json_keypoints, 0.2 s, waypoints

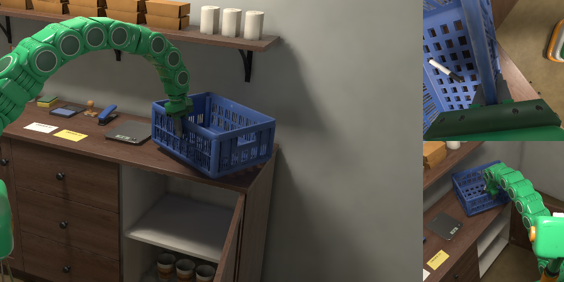R 783 193 940, 15 -7 -99, -95 -27 -12, 18. Camera 169 -1367 1621, 39 83 -39, 91 -40 6
{"arm": {"points": [765.3, 201.3, 1058.7, 801.0, 198.6, 942.7, 764.9, 188.2, 938.0]}}

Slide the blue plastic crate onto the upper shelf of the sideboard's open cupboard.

{"arm": {"points": [761.3, 200.3, 1075.6, 793.3, 196.4, 959.6, 774.1, 190.9, 956.3]}}
